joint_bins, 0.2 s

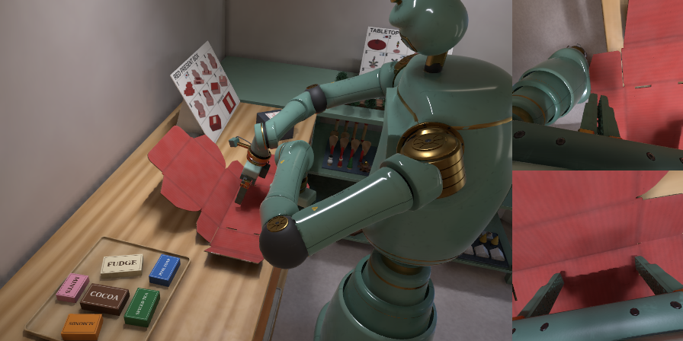R joints 69 17 -83 93 80 -105 -72, 502 -41 835, 28 -2 -96, 0 -100 2, 110. L joints 74 39 -87 129 108 -112 14, 328 129 877, -7 0 -100, 93 -37 -6, 4. Torso joints 313. Base. Camera 255 945 1597, 17 -81 -56, -97 -25 5

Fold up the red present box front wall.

128 128 128 128 128 128 128 255 124 105 105 133 107 121 220 16 128 128 128 128
